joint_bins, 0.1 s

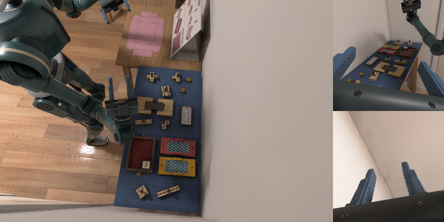R joints 32 2 42 97 130 -93 -19, 407 -314 457, 3 67 74, -97 -17 19, 46. L joints 0 35 13 131 -73 64 -63, 374 155 332, 34 -94 -7, -89 -29 -34, 110. Torso joints 445. Base. Camera 503 -697 1016, 8 42 -90, 99 -9 5

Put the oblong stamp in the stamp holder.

131 132 126 124 127 119 119 107 128 128 128 128 128 128 128 255 128 128 128 128
